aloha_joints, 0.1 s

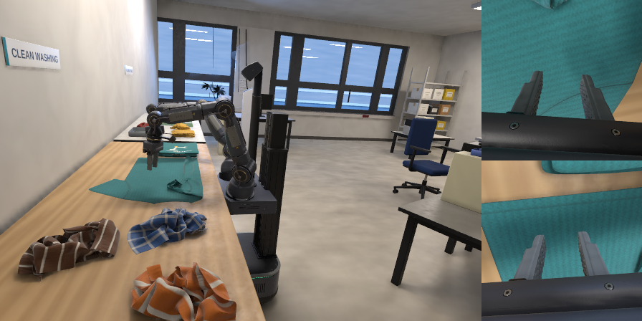R joints 4 35 13 63 -26 93 -81, 536 -258 903, -12 0 -99, -99 0 12, 37. L joints -30 26 -32 79 -7 74 -20, 515 227 914, 8 -1 -100, 36 93 2, 43. Torso joints 338. Base. Camera 376 1491 1318, -21 -94 -28, -98 20 7
[-0.518, 0.453, -0.560, 1.384, -0.114, 1.287, -0.344, 0.39, 0.065, 0.607, 0.222, 1.091, -0.454, 1.622, -1.408, 0.34, 0.338, 0.000, 0.000, 0.000]

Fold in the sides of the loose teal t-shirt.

[-0.604, 0.324, -0.595, 1.573, -0.166, 1.147, -0.189, 0.48, 0.058, 0.664, 0.217, 1.011, -0.472, 1.612, -1.421, 0.34, 0.338, 0.000, 0.000, 0.000]
